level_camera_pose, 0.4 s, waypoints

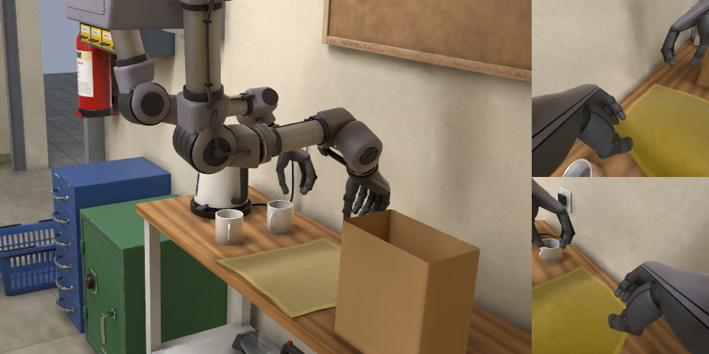R 213 524 1442, -19 97 16, 63 0 78, 31, tips 15 24 124, 23 70 125, 5 70 125, -13 70 122, -33 71 109. L 93 540 1644, 3 94 -34, -99 0 -10, 31, tips 15 -24 124, 23 -70 125, 5 -70 125, -13 -70 122, -33 -71 109. Base. Camera 1453, 1 30 95, 100 -4 0
R553631611481597516563500578031t500500500i500500500m500500500r500500500l500500500 L523635661503594466401500490031t500500500i500500500m500500500r500500500l500500500 B500500500

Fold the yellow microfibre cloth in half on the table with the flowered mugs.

R555646611481597515563500578031 L525650662503594466401500489031
